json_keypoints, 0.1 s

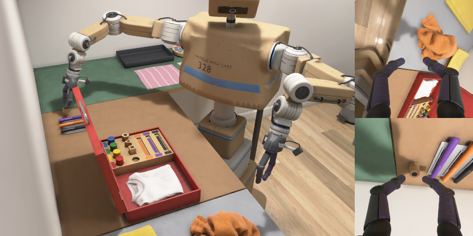R 397 -641 62, 33 -18 -93, 48 88 0, 37, tips 0 -27 146, 0 26 147. L 452 350 147, 43 -3 -90, 89 -10 44, 40, tips 0 28 146, 0 -28 147. Base. Camera 1283 555 905, -70 -45 -55, -54 84 1
{"right": {"points": [357.5, -619.6, 173.6, 383.0, -666.0, 62.2, 410.1, -616.3, 62.1], "thumb": [0.0, -26.9, 146.2], "index": [0.0, 26.3, 146.6]}, "left": {"points": [399.6, 354.1, 254.7, 478.4, 347.0, 159.7, 425.0, 353.0, 133.7], "thumb": [0.0, 28.4, 146.0], "index": [0.0, -27.8, 146.6]}, "base": [0.0, 0.0, 0.000]}

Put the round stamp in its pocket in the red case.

{"right": {"points": [357.3, -619.0, 172.3, 383.0, -665.6, 61.1, 410.2, -615.6, 61.0], "thumb": [0.0, -27.5, 146.1], "index": [0.0, 26.2, 146.5]}, "left": {"points": [399.5, 354.3, 254.9, 478.3, 347.0, 159.9, 424.9, 352.9, 133.9], "thumb": [0.0, 28.6, 146.0], "index": [0.0, -28.4, 146.5]}}
